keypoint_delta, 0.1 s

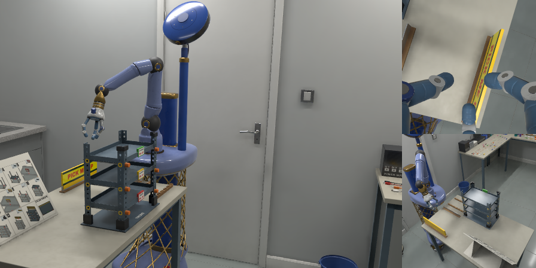R -554 471 2175, -13 91 -39, -88 8 47, 42, tips 0 -29 146, 25 15 146, -25 15 147. Base. Camera 738, 1 20 98, 100 -3 0

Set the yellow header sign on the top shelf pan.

R465527518501498498495492486t500500500i499500500m500500500
